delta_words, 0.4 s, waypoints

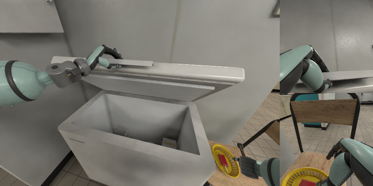R 597 644 293, 16 82 56, 96 0 -28, 42, tips 15 7 124, 15 86 125, 6 43 74, -10 40 66. L -84 103 443, 81 38 45, -5 80 -60, 11, tips 13 -29 123, 17 -54 122, 4 -56 122, -12 -56 120. Camera 1299, 0 52 86, 100 0 0

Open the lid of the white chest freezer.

R right 0t500501500i500499500m500500500r500500500 L right 6 up 27 away 29 tipnear 5 tipleft 1 close 11t511466486i503516492m500505499r500501500
